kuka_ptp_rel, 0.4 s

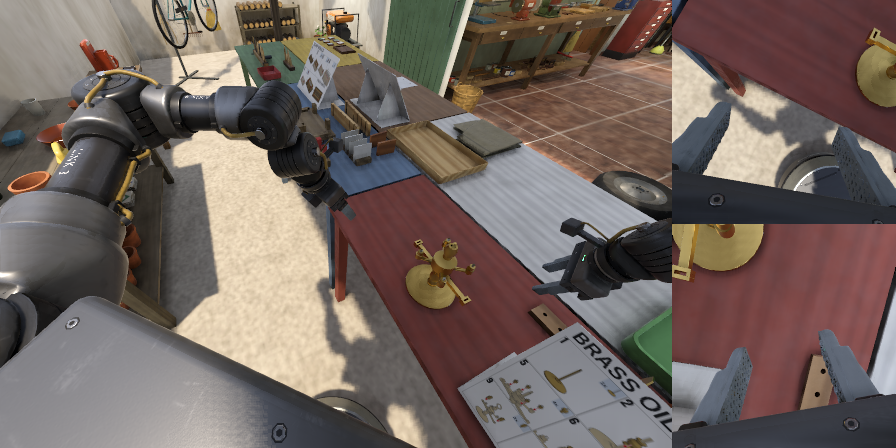R joints 98 52 -108 108 -60 -3 -107, 548 -312 211, 24 21 -95, 93 -34 16, 56. L joints 95 40 -92 121 -70 -18 -43, 544 181 273, 42 -25 -87, -51 -86 0, 84. Torso joints 856. Base. Camera 123 28 709, 62 24 -75, 36 -93 0

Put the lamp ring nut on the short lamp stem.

R: PTP_REL {A1 -1.93, A2 10.43, A3 -1.68, A4 -5.87, A5 -0.13, A6 6.99, A7 -13.98}
R: GRIP(42.2)
L: PTP_REL {A1 -0.28, A2 0.08, A3 -0.08, A4 -0.07, A5 0.22, A6 -0.24, A7 -0.26}
SET_torso({t1 2.0})
